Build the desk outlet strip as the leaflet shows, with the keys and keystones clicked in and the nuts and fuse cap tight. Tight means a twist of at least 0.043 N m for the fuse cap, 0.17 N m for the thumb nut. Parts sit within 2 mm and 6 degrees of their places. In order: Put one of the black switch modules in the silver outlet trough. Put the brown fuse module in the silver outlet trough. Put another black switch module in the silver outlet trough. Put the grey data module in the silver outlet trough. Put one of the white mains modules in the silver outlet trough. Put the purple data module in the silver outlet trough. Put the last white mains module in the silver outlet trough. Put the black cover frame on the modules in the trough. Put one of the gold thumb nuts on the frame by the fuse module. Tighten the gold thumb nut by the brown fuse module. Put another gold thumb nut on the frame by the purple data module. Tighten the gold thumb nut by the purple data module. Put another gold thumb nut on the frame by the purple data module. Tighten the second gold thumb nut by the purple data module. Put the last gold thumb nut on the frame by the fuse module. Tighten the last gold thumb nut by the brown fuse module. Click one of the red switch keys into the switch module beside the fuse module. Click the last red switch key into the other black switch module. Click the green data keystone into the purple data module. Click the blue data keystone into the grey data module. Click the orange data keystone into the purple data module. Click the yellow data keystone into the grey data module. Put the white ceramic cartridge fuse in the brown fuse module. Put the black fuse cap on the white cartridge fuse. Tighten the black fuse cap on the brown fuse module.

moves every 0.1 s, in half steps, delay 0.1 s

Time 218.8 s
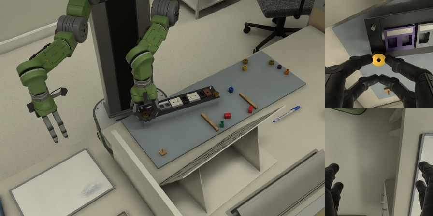C548 R394757468500600500559500420126t518426647i518574647m482574647r482426647e412706542 L480763481504599484598499519017t518516646i518483646m482494643r482506643e499705565

hold
L496500501502534500500t500490496i500515495m500504498r500496498
L489502502506572501500i500514495
L487502503504602501500t500491497i500513496m500503499r500497499
L486500507502616502500
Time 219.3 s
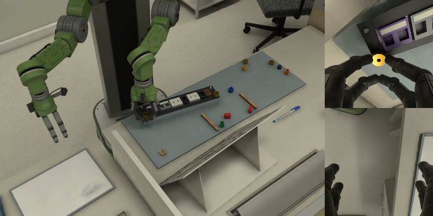C548 R394757468500600500560500420126t518426647i518574647m482574647r482426647e412706542 L478763481498599486597499477017t518516646i518483646m482494643r482506643e499705564

L485500511500624502500
L487500513500626500500
L490500516500626500500t500491497i500511496m500502499r500498499
L494500519500622500500t500494498i500508498m500501500r500499500
L498502518500610500500t500498499i500503499
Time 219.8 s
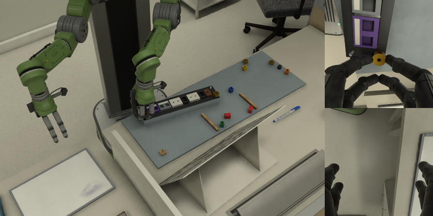C548 R394757468500600500560500420126t518426647i518574647m482574647r482426647e412706542 L475763483487599495534500406017t518517646i518483646m482494643r482507643e500706562

L501502515500584500500t500501500i500499500m500499500r500501500
L501500504500506500500t500501500i500499500
L502500492500426500500t500502500i500498500m500498500r500502500
L505500487500382502500i500498500m500498500r500502500e501504513
L507498487500374502500m500498500r500502500e501504515
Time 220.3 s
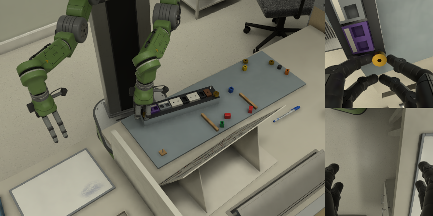C548 R394757468500600500559500420126t518426647i518574647m482574647r482426647e412706542 L475763483487599495535500406023t519520647i518481646m482492644r482509643e500707562

L511498488500374500500t500501500
L512496490500374500500i500501500
L516498493498374500500t500499500i500502500m500496501r500504501
L517498498498374500500t500497500m500494503r500506503
L518500502500376500500t500499500i500500501m500495503
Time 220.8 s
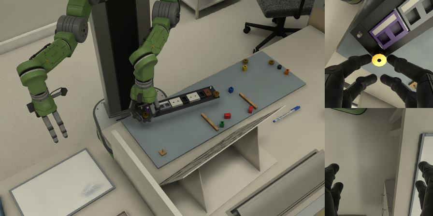C548 R394758468500600500559500420126t518426647i518574647m482574647r482426647e412706542 L478763481497599486598500480023t519520647i518481646m482489644r482511644e499706564

L516498504500392500500t500495498i500506498m500504500r500497500
L503498503500472500500t500490496i500514495m500514495r500487495
L492498500500562500500t500486494i500520491m500520491r500480491
L485498501500614500500i500519493m500515493r500485493
L485498505500626500500t500487495
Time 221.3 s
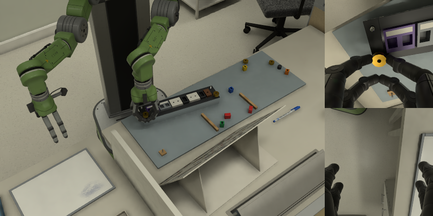C548 R394758468500600500560500420126t518426647i518574647m482574647r482426647e412706542 L479763481501599486600500503017t519517646i518483645m482495643r482506643e499704564

L486496509500628500500
L487498511500628502500
L489498514500626502500
L492498517500624500500t500490497i500514495m500508497r500492497
L496498520500626500500t500497499i500505499m500503499r500497499
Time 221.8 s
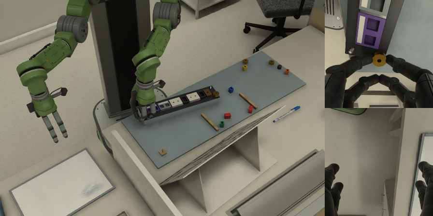C548 R394757468500600500560500420126t518426647i518574647m482574647r482426647e412706542 L475763483487599495537500407017t519517646i518484646m482495643r482506643e500707562

L498498518500610500500t500501500i500499500m500499500r500501500
L501498506500528500500i500499500r500501500
L501498494500436500500t500502500i500498500m500498500r500502500e501504506
L505500487500384500500
L507498487500374500500
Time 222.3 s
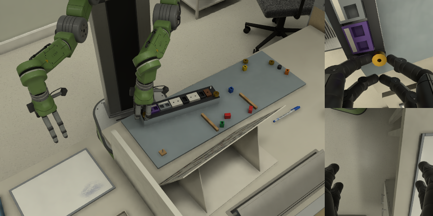C548 R394758468500600500559500420126t518426647i518574647m482574647r482426647e412706542 L475763483487599495535500406023t519520646i518481647m482492644r482509643e500707562

L511498488498374500500t500500499
L514498491498376500500t500499500m500494501r500505501
L516500493500374500500m500491502r500508502
L517500498500374500500m500493503r500506503
L516498502500374500500t499500500i500501500m500497502r500504502
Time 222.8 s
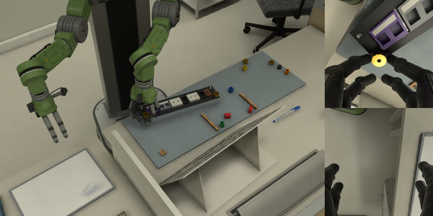C548 R394757468500600500559500420126t518426647i518574647m482574647r482426647e412706542 L479763481499599487600500490023t519519646i518481647m482485645r482515645e499705564

L515498505498390500500t499495498i500508497m500507498r500494498
L503498503498474500500t500490496i500516494m500516494r500485494
L492498500500564500500t500487495i500520492m500519492r500481492
L487498501500614500500m500513494r500487495
L485498505500626500500t500487496m500510496r500490496
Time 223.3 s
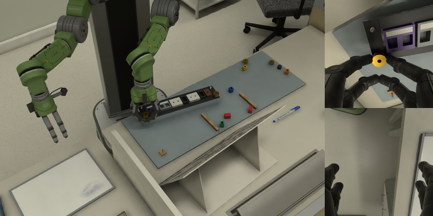C548 R394757468500600500560500420126t518426647i518574647m482574647r482426647e412706542 L479763481499599486600499492018t519518646i518483646m482495643r482506642e499705564

Re500498498 L486498507500626500500e506518493
L488498510500626502500i500518493
L489498514500626502500m500510495
L490498516500626500500t500491497i500514495m500508497r500493497
L496498518500626500500t500497499i500505499m500503499r500497499
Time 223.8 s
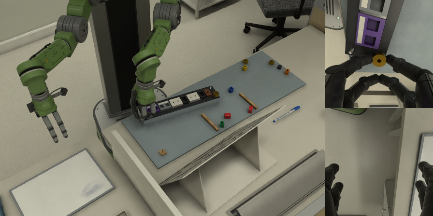C548 R394757468500600500560500420126t518426647i518574647m482574647r482426647e412706542 L475763483488599493546500411018t519517646i518483646m482495643r482506643e500707563

L498500518500618500500t500501500i500499500m500499500r500501500
L501500513500576500500i500499500m500499500r500501500
L501498506500530500500t500502500i500498500m500498500r500502500
Lt500502500
hold
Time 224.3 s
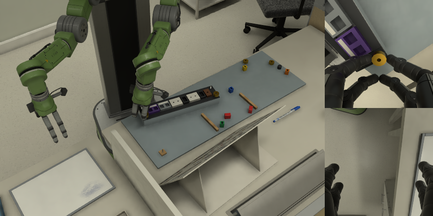C548 R394757468500600500559500420126t518426647i518574647m482574647r482426647e412706542 L475763486486599503481500402022t519519646i518481646m482492644r482509643e500707559

L502500502500492500500t500499500
L503500497500454500500i500499500
L502498492500412500500i500499500
L505498489500386498500m500497501r500503501
L507498487500378500500i500501499m500497500r500503500
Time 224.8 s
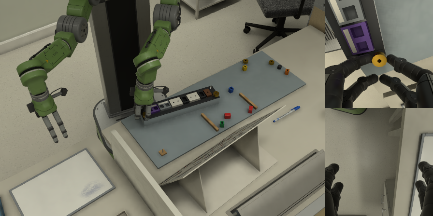C548 R394758468500600500560500420126t518426647i518574647m482574647r482426647e412706542 L475763484487599496532500405023t519519647i518480646m482492644r482509644e500707562

L511498488500376500500
L514498491500374500500i500501500r500501500
L516498493498374500500
L517500498498376498500t499498500i500498501m500495503r500504503
L516498500498378500500t499497499i500503499m500499501r500502501
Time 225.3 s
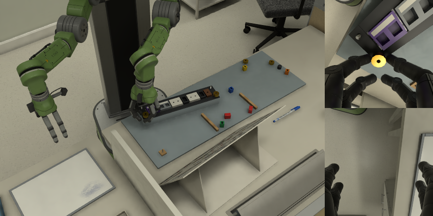C548 R394757468500600500559500420126t518426647i518574647m482574647r482426647e412706542 L479763481499599487599500486022t519518646i518480646m482489644r482512644e499705564

L514498503498396500500t500492497i500512496m500507498r500493498
L503498503500474500500t500487495i500519493m500517493r500484493
L491498502500558500500t500487495i500520493m500516493r500484494
L487498503500608500500t500487495
L484498507500622500500t500487495
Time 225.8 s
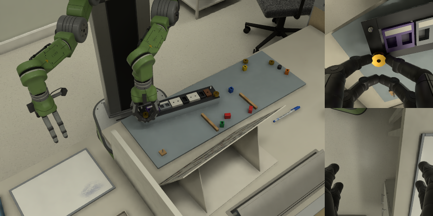C548 R394758468500600500560500420126t518426647i518574647m482574647r482426647e412706542 L479763481501599486600499500017t518516646i518483646m482495643r482506643e499704564

L486498509502626500500
L487498513502626500500i500517493m500509496r500491496
L490498516502626502500t500488496i500516494r500492497
L492498519502626502500t500491497i500512496m500506498r500494498
L496498520500620500500t500497499i500504499m500502499r500498499
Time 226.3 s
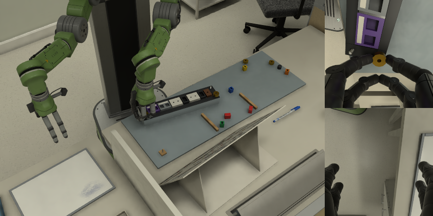C548 R394758468500600500559500420126t518426647i518574647m482574647r482426647e412706542 L475763483487599496534501406017t519517646i518484646m482495643r482506643e500706561

L500500516500600500500t500500499i500499500m500500499r500500499
L501498506500524500500t500501500i500498500m500499500r500501500
L501498494500442500500t500501500i500498500m500498500r500502500
L503498488500392500500t500501500i500498500
L509500488500378500500
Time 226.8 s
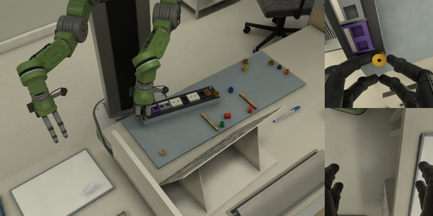C548 R394758468500600500559500420126t518426647i518574647m482574647r482426647e412706542 L475763484487599496533501405023t519520647i518481646m482492643r482508643e500706561

L511498488498374500500t500500499
L512498490498374500500i500501500m500497501r500503501
L515498495498374500500t500499500i500501500m500492502r500507502
L517500498498374500500i500502500m500493503r500506503
L516498500498380500500t500497501i500504501
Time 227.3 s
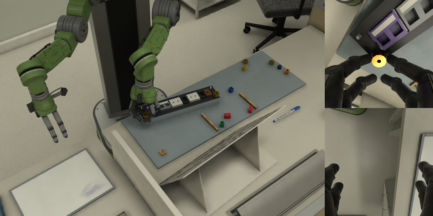C548 R394757468500600500559500420126t518426647i518574647m482574647r482426647e412706542 L478763481497599487597500477023t519519646i518481646m482488644r482513645e499704564

L516498504500398500500t500501500i500501500
L503498503500476500500t500495498i500508497m500507497r500493497
L494500501500558500500t500490496i500516493m500515494r500485494
L487500501500608500500t500487495i500520491m500518492r500482492
L485498505500622500500i500518493
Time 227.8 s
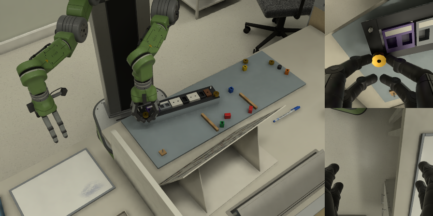C548 R394758468500600500559500420126t518426647i518574647m482574647r482426647e412706542 L479764481499599487599499489018t519517646i518483646m482494643r482506643e499703564

L486498509500626500500t500487496i500519493m500510496r500490496
L487498511502626502500
L490498516502626502500m500510496
L492498517500624502500t500490497i500514495m500508497r500492497
L496498518500622500500t500497499i500505499m500503499r500497499
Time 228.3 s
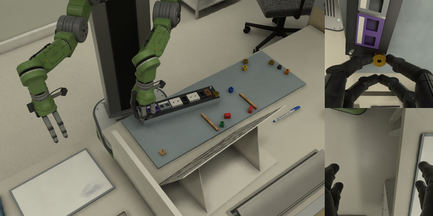C548 R394758468500600500560500420126t518426647i518574647m482574647r482426647e412706542 L476763483488599494544500410017t519517646i518484646m482494643r482506643e500705562

L498500516500602500500t500500499i500499500m500499500r500501500
L501500506500524500500t500501499i500499499
L503500495500442500500t500502499i500498499m500498499r500502499
L505498489500392500500t500501500
L507498487500378500500i500499500
